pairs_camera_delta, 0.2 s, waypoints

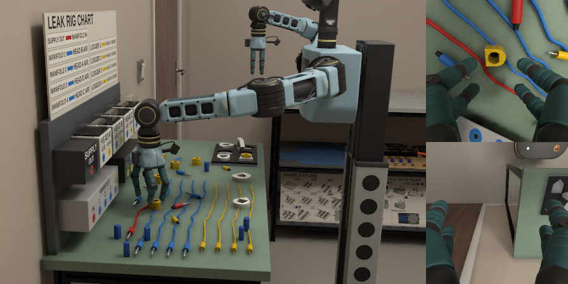R 181 -299 2159, -2 97 25, -7 25 -97, 112, tips 19 -66 131, 19 66 131, -19 66 131, -19 -66 131. L -168 139 1400, -1 97 25, 59 21 -78, 46, tips 19 31 131, 19 -31 131, -19 -31 131, -19 31 131. Base. Camera 542, 2 -97 -25

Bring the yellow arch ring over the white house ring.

R: position x=+0 y=+0 z=+0 rotation rx=-0.1 ry=+0.0 rz=+0.0 | L: position x=+0 y=+6 z=+3 rotation rx=+0.0 ry=-1.1 rz=+0.2 grip=-4 thumb thumb_x=+0 thumb_y=-2 thumb_z=+0 index index_x=+0 index_y=+4 index_z=+0 middle middle_x=+0 middle_y=+4 middle_z=+0 ring ring_x=+0 ring_y=-3 ring_z=+0 | base forward=+0 left=+0 turn_left=+0.0
